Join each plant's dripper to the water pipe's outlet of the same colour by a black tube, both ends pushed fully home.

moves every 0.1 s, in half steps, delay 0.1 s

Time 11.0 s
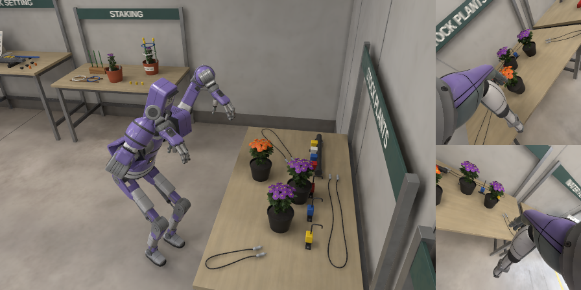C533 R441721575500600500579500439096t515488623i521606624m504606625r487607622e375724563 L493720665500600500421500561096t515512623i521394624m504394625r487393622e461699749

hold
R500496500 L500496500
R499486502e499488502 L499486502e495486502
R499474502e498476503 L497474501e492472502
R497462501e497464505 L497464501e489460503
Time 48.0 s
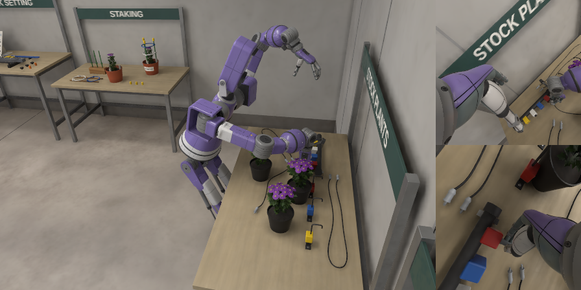C533 R608793643518576563471565430007t510536624i522557625m506559625r490543556e542729596 L605675677500600500413500549096t515512623i521394624m504394625r487393622e554651753

hold
R512496502501500498500t509537481i492485493m499482491
R512496502
hold
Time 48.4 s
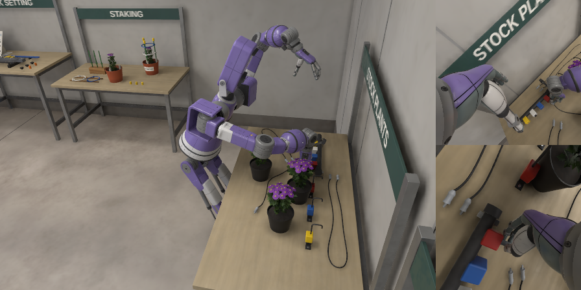C533 R609793643518576563470565430005t509537623i524557625m509559625r490543556e542729597 L605675677500600500413500549096t515512623i521394624m504394625r487393622e554651753

Rt511535482i496482492
R500500500500500500500t510529487i498485493m496485492
R499500502t504512497i499494498m498494498
R499498506501498498500t499500500i499501500m500501500
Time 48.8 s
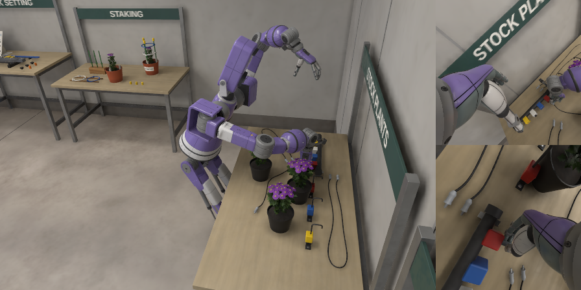C533 R609793642518576563470565430006t508537624i524556625m509559625r490543556e542729596 L605675677500600500413500549096t515512623i521394624m504394625r487393622e554651753

Rt500499500i499502500m501501500
R498498503t500499500i500502500m501501500
R494486494t500498499i500501499m500501499
R487470481498500499500t501494500i500504500m500504500r500499501
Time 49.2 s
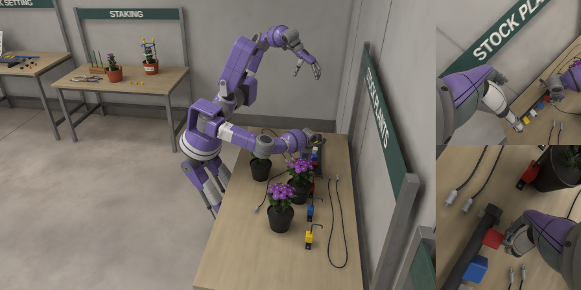C533 R608792643518575563471566430011t508535624i523560625m510562625r490543556e542728595 L605675677500600500413500549096t515512623i521394624m504394625r487393622e554651753

R485448469493496496500t503490500i500509500m500509499r500498505
R484432463487490495500t505492501i500507501m498506501
R487418465480486491500i500504500m497502500r500499505
R489414471476484489500t503499500r500499505
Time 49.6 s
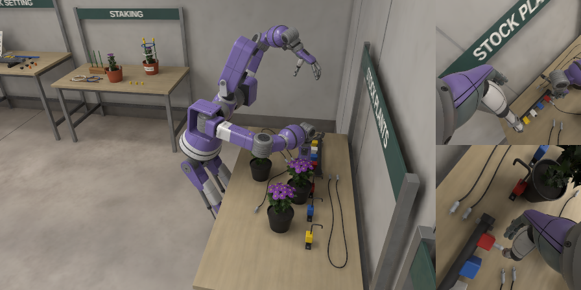C533 R605778635519580557479560423027t513526624i523567625m508569625r490541561e539719588 L605675677500600500413500549096t515512623i521394624m504394625r487393622e554651753

R490412474476482486500t502500500r500499505
R489412475474482485500
R486414472476484486500r500500502
R484414468476482486500
